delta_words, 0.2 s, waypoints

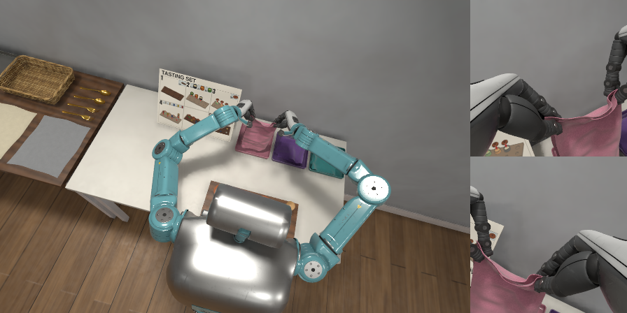R 274 931 652, -41 86 30, 23 -22 95, 0, tips 16 38 126, 22 52 126, 4 50 126. L 164 931 678, 46 89 8, -24 21 -95, 0, tips 16 -40 125, 23 -50 126, 5 -48 126. Base. Camera 2051, 9 89 46, 100 -10 0

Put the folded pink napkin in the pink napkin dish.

R right 2 down 13 near 1 cw 1t502530487i498482492m501491495 L right 2 down 13 near 1 tipleft 2 open 1t502473488i496517492m500508495
